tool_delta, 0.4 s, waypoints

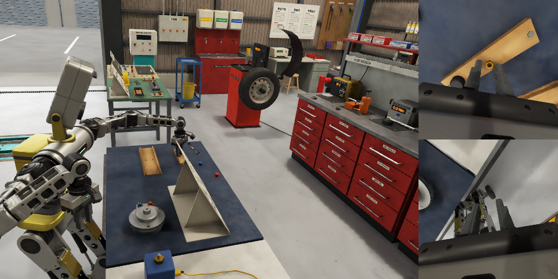R -358 654 758, 0 100 0, -39 0 -92, 29. L -132 851 1653, 0 100 0, -53 0 -85, 24. Base. Camera 886, 3 41 91, 100 -6 0

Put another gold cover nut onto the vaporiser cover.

R500499500500500500500 L501502502500500501496 B501500500
